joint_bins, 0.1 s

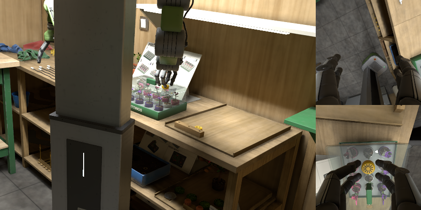R joints -17 -10 57 62 127 139 -16, 484 -73 992, 0 0 -100, -94 35 0, 33, tips 18 -24 147, 18 25 147, -18 25 147, -18 -25 147. L joints 46 -29 82 63 113 156 -163, 333 461 1061, 0 0 -100, 64 -77 0, 126, tips 18 74 147, 18 -74 147, -18 -74 147, -18 74 147. Torso joints 847. Base. Camera -1144 -560 1473, 90 29 -33, 33 -94 8

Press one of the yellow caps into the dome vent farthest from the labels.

128 127 130 127 126 130 126 66 128 128 128 128 128 128 128 128 128 128 128 128 128 128 128 128 128 128 128 255 128 128 128 128 128 128 128 128 128 128 128 128 128 128 128 128
